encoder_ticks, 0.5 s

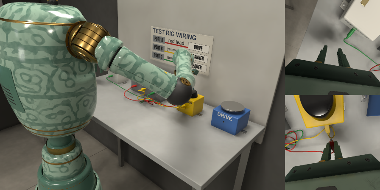R joints 50 47 -50 99 104 -122 77, 466 -289 89, 0 0 -100, 8 -100 0, 12. L joints 104 58 -124 104 -113 75 -135, 439 329 93, 0 0 -100, 34 -94 -1, 34. Torso joints 386. Base. Camera -356 -888 584, 63 65 -42, 72 -69 1
2621,2579,1484,3176,3232,663,2925,12,3233,2704,640,3237,764,2906,506,34,386,0,0,2048

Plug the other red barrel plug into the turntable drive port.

2565,2671,1548,3105,3210,744,2770,0,3233,2704,640,3236,764,2907,506,34,386,0,0,2048
